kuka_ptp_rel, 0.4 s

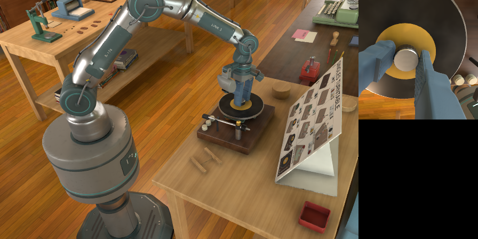R joints -23 40 88 -4 58 -121, 579 212 108, -7 -10 -99, -56 -82 12, 32. Torso joints 138. Base. Camera 662 -810 876, -24 73 -63, 97 23 -10

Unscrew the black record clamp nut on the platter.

PTP_REL {A1 -0.52, A2 -1.16, A3 2.28, A4 -3.73, A5 -5.40, A6 -40.94}
GRIP(46.4)
